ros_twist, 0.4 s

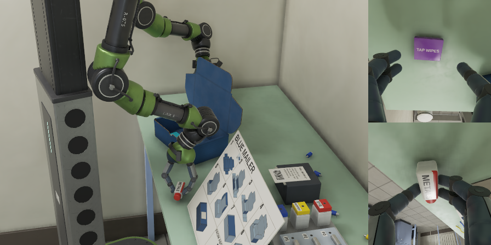R 156 -260 32, -18 -26 -95, 80 -60 1, 22, tips 0 -20 145, 12 19 146, -12 19 146. L 509 269 77, -6 -1 -100, -25 -97 3, 86, tips 0 52 145, 12 -51 147, -12 -51 147. Base. Camera -442 -1515 1043, 38 79 -48, 90 -44 0

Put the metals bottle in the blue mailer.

right_twist: {linear: {x: 0.001, y: -0.001, z: 0.058}, angular: {x: -0.14, y: -0.05, z: 0.09}}
right_gripper: {position: 0.005}
right_thumb: {thumb_x: 0.000, thumb_y: 0.031, thumb_z: -0.017}
right_index: {index_x: 0.000, index_y: -0.025, index_z: -0.012}
right_middle: {middle_x: 0.000, middle_y: -0.027, middle_z: -0.011}
left_twist: {linear: {x: 0.000, y: 0.000, z: 0.000}, angular: {x: 0.00, y: 0.00, z: 0.00}}
left_gripper: {position: 0.087}
left_thumb: {thumb_x: 0.000, thumb_y: 0.000, thumb_z: 0.000}
left_index: {index_x: 0.000, index_y: 0.000, index_z: 0.000}
left_middle: {middle_x: 0.000, middle_y: 0.000, middle_z: 0.000}
cmd_vel: {linear: {x: 0.000, y: 0.000}, angular: {z: 0.000}}
